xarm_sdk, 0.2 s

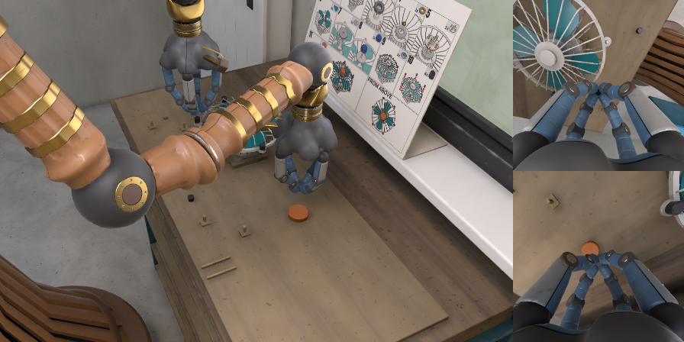R 662 -197 91, 1 0 -100, 98 18 1, 9, tips 0 -14 179, 15 -1 180, 0 15 180, -14 0 180. L 527 72 168, 0 0 -100, -45 -89 0, 9, tips 0 14 180, 15 0 181, 0 -14 180, -14 0 180. Base. Camera 230 -881 819, 33 68 -65, 90 -43 0
right.set_servo_cartesian([661.8, -196.8, 90.7, 179.7, 0.0, 100.4])
right.set_gripper_position(40)
right.move_thumb(0.0, -13.9, 179.1)
right.move_index(15.3, -1.1, 179.6)
right.move_middle(0.5, 14.9, 179.9)
right.move_ring(-13.9, 0.4, 179.7)
left.set_servo_cartesian([526.6, 71.8, 168.0, -179.8, 0.0, -26.9])
left.set_gripper_position(39)
left.move_thumb(0.0, 14.3, 180.2)
left.move_index(14.8, 0.4, 180.5)
left.move_middle(-0.1, -14.3, 180.1)
left.move_ring(-14.1, -0.2, 180.3)
base.move(0.0, 0.0, 0.0)

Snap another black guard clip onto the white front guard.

right.set_servo_cartesian([635.8, -159.9, 103.9, 180.4, 0.1, 104.6])
right.set_gripper_position(0)
right.move_thumb(0.0, -9.4, 176.8)
right.move_index(9.7, -0.7, 176.3)
right.move_middle(-0.1, 7.1, 175.9)
right.move_ring(-7.5, 0.3, 176.4)
left.set_servo_cartesian([577.0, 76.4, 173.2, -179.9, 0.2, -34.9])
left.set_gripper_position(0)
left.move_thumb(0.0, 9.3, 177.9)
left.move_index(7.7, -0.2, 177.3)
left.move_middle(-0.5, -6.3, 176.8)
left.move_ring(-5.9, 0.0, 176.0)
base.move(0.0, -0.1, 0.0)
